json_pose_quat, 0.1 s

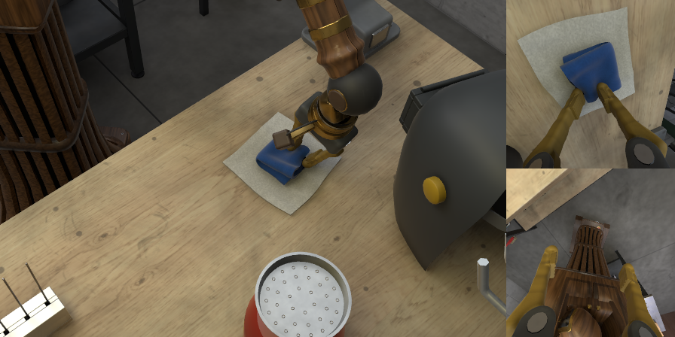R 294 48 1159, 0 0 -100, 0 -100 0, 100. L 307 628 930, -18 -21 -96, -62 -73 28, 22. Camera 869 545 1711, -55 0 -83, -6 100 4
{"right": {"position": [0.294, 0.048, 1.159], "rotation": [0.002, 1.000, 0.001, -0.001], "gripper": 0.100}, "left": {"position": [0.307, 0.628, 0.930], "rotation": [0.133, 0.930, -0.340, -0.049], "gripper": 0.022}}

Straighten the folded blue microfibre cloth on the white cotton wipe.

{"right": {"position": [0.295, 0.048, 1.159], "rotation": [0.001, 1.000, 0.001, -0.001]}, "left": {"position": [0.307, 0.628, 0.942], "rotation": [0.133, 0.930, -0.339, -0.049]}}
